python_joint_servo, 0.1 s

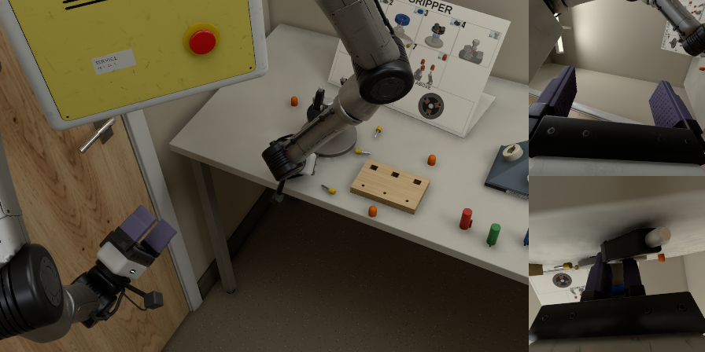R joints 4 31 -76 72 -31 -67 -45, 256 -304 27, 54 -46 -71, 65 76 0, 17. L joints -57 1 -4 92 123 -91 105, -28 69 290, 38 -84 37, 37 -23 -90, 94. Torso joints 684. Base. Camera -724 17 1100, 66 -15 -73, -31 -95 -9
right.servo_j([0.072, 0.548, -1.325, 1.252, -0.536, -1.178, -0.791])
right.gripper.move(0.017)
left.servo_j([-0.988, 0.019, -0.074, 1.601, 2.144, -1.593, 1.839])
left.gripper.move(0.094)
torso.move(0.684)
base.move(0.000, 0.000, 0.000)

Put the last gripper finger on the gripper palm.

right.servo_j([0.069, 0.562, -1.322, 1.284, -0.530, -1.192, -0.802])
right.gripper.move(0.000)
